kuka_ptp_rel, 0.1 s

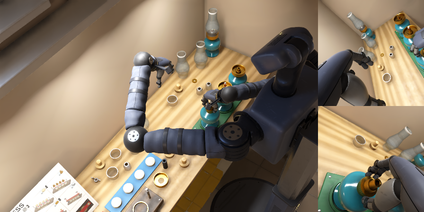R joints 24 18 -64 124 -6 -107 71, 393 -33 153, 0 0 -100, 99 -15 0, 39, tips 12 20 124, 27 74 125, 7 74 125, -10 43 55, -22 42 51. L joints 84 43 -70 96 101 -72 -22, 537 112 392, 0 0 -100, -29 96 0, 80, tips 15 1 124, 24 -93 125, 7 -94 125, -10 -41 66, -21 -39 60. Torso joints 858. Base. Camera -246 708 1479, 50 -34 -79, -68 -73 -11

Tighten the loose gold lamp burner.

R: PTP_REL {A1 0.23, A2 -0.24, A3 0.43, A4 0.43, A5 0.41, A6 -0.72, A7 -0.31}
R: GRIP(44.6)
R: SET_thumb({thumb_x -0.5, thumb_y -1.4, thumb_z 0.2})
R: SET_index({index_x -0.6, index_y 1.5, index_z 0.1})
R: SET_middle({middle_x 0.2, middle_y 1.6, middle_z 0.1})
L: GRIP(79.2)
